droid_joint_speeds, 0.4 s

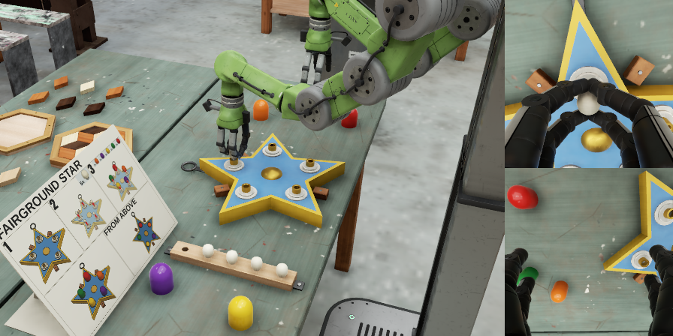R joints 17 -40 69 88 108 161 1, 360 -285 228, 0 0 -100, 0 100 0, 126, tips 18 -74 147, 18 74 147, -18 74 147, -18 -74 147. L joints -28 22 13 58 142 115 -110, 520 -33 89, -1 0 -100, -17 -99 0, 0, tips 19 4 146, 18 -6 147, -18 -5 146, -18 5 146. Torso joints 844. Base. Camera 29 1187 941, 28 -77 -57, -94 -34 0

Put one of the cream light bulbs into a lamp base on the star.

[0.00, -0.03, 0.06, -0.03, -0.03, 0.03, -0.02, 0.00, 0.000, 0.000, 0.000, 0.000, 0.000, 0.000, 0.000, 0.000, 0.000, 0.000, 0.000, 0.000, 0.00, -0.05, 0.09, -0.03, 0.00, 0.01, -1.74, 1.00, 0.000, 0.000, 0.000, 0.000, 0.000, 0.000, 0.000, 0.000, 0.000, 0.000, 0.000, 0.000, -0.009, 0.000, 0.000, 0.000]
